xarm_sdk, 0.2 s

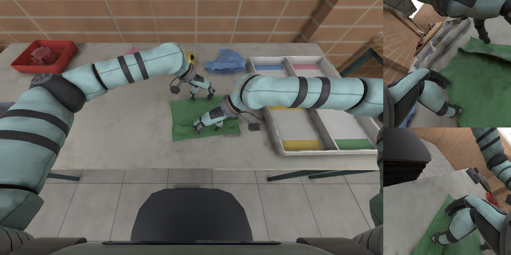R 398 -58 30, 0 1 -100, -11 99 1, 53, tips 13 7 105, 18 72 105, 3 72 105. L 546 -41 31, 0 -2 -100, -11 99 -2, 52, tips 12 -7 105, 18 -72 105, 3 -72 105. Base. Head 0 49. Camera 193 -1 448, 46 0 -89, 0 -100 0
right.set_servo_cartesian([398.4, -58.4, 29.6, 179.2, 0.2, -173.5])
right.set_gripper_position(558)
right.move_thumb(12.8, 6.7, 104.7)
right.move_index(18.1, 72.1, 105.5)
right.move_middle(3.2, 72.2, 105.4)
left.set_servo_cartesian([545.6, -40.5, 30.5, -179.1, -0.2, -173.5])
left.set_gripper_position(548)
left.move_thumb(12.4, -7.2, 104.6)
left.move_index(17.9, -72.0, 105.4)
left.move_middle(3.1, -71.6, 105.2)
base.move(0.0, 0.0, 0.0)
head.move(0.0, 48.7)

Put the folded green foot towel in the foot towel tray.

right.set_servo_cartesian([399.0, -58.2, 28.5, 179.2, 0.2, -173.6])
right.set_gripper_position(559)
right.move_thumb(12.8, 6.4, 104.7)
right.move_index(18.0, 72.3, 105.5)
right.move_middle(3.9, 72.4, 105.4)
left.set_servo_cartesian([545.6, -40.2, 28.8, -179.0, -0.2, -173.5])
left.set_gripper_position(549)
left.move_thumb(12.5, -7.2, 104.6)
left.move_index(17.9, -72.2, 105.4)
left.move_middle(3.1, -71.0, 105.2)
base.move(-0.1, -0.2, 0.0)
